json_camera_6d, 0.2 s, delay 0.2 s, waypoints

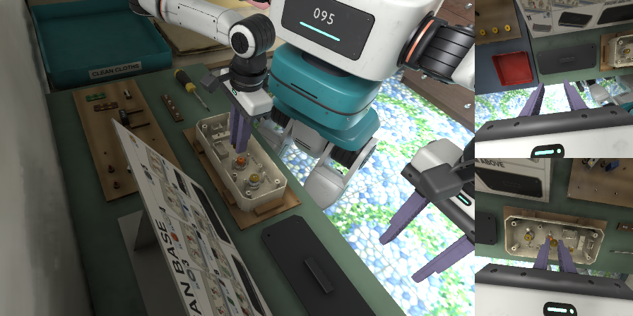R 1 -34 718, -9 66 75, -47 -69 55, 20. L 237 135 439, -9 67 74, -47 -68 56, 50. Base. Camera 583, 9 -67 -74
{"right": {"position": [0.001, -0.034, 0.718], "rotation": [-0.878, 0.301, -0.373, -0.471, -0.689, 0.552], "gripper": 0.020}, "left": {"position": [0.237, 0.135, 0.439], "rotation": [-0.876, 0.300, -0.377, -0.473, -0.680, 0.560], "gripper": 0.050}, "base": [0.000, 0.000, 0.000]}

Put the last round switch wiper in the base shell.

{"right": {"position": [0.011, -0.015, 0.725], "rotation": [-0.878, 0.300, -0.374, -0.472, -0.680, 0.562], "gripper": 0.000}, "left": {"position": [0.237, 0.135, 0.439], "rotation": [-0.876, 0.300, -0.377, -0.473, -0.681, 0.559], "gripper": 0.050}, "base": [0.000, 0.000, 0.000]}
